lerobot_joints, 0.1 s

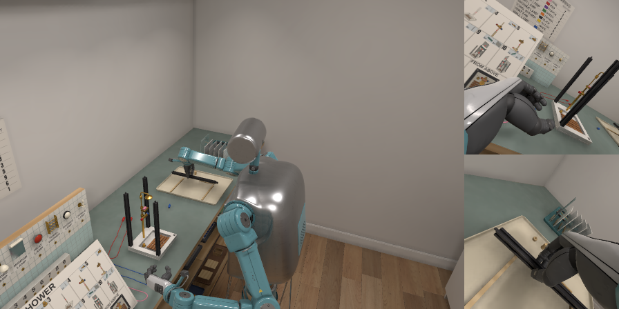R joints 62 33 -34 62 10 -100 88, 605 -466 54, 0 1 -100, 9 -100 0, 10, tips 15 33 124, 20 58 125, 4 58 125. L joints -28 14 38 126 101 -53 11, 348 303 111, 36 -89 -26, -93 -38 0, 31, tips 15 -23 125, 21 -70 125, 4 -70 125. Torso joints 253. Base. Camera -190 1142 1125, 28 -85 -46, -94 -34 6
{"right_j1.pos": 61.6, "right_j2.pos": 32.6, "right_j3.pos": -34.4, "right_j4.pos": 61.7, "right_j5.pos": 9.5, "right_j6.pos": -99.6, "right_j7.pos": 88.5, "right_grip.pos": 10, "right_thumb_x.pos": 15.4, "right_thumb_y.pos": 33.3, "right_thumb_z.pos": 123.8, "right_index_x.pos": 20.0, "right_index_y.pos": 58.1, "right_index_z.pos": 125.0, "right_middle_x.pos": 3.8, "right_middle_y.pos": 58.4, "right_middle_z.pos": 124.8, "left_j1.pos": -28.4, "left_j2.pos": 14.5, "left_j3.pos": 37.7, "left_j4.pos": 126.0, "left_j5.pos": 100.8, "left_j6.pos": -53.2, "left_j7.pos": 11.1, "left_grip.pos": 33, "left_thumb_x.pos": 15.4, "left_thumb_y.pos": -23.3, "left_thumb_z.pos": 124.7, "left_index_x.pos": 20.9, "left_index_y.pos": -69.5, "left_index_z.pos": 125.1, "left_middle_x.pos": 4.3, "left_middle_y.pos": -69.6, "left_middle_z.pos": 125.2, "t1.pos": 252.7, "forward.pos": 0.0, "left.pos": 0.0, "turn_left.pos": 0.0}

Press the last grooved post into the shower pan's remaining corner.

{"right_j1.pos": 62.2, "right_j2.pos": 32.7, "right_j3.pos": -34.3, "right_j4.pos": 62.1, "right_j5.pos": 9.5, "right_j6.pos": -100.5, "right_j7.pos": 87.9, "right_grip.pos": 0, "right_thumb_x.pos": 17.4, "right_thumb_y.pos": 51.9, "right_thumb_z.pos": 117.3, "right_index_x.pos": 19.8, "right_index_y.pos": 46.0, "right_index_z.pos": 120.5, "right_middle_x.pos": 4.4, "right_middle_y.pos": 52.4, "right_middle_z.pos": 122.1, "left_j1.pos": -28.5, "left_j2.pos": 14.5, "left_j3.pos": 37.7, "left_j4.pos": 126.0, "left_j5.pos": 100.8, "left_j6.pos": -53.2, "left_j7.pos": 11.1, "left_grip.pos": 32, "left_thumb_x.pos": 15.6, "left_thumb_y.pos": -23.3, "left_thumb_z.pos": 124.7, "left_index_x.pos": 20.9, "left_index_y.pos": -69.8, "left_index_z.pos": 125.2, "left_middle_x.pos": 4.3, "left_middle_y.pos": -69.3, "left_middle_z.pos": 124.8, "t1.pos": 252.7, "forward.pos": 0.2, "left.pos": -0.2, "turn_left.pos": 0.0}
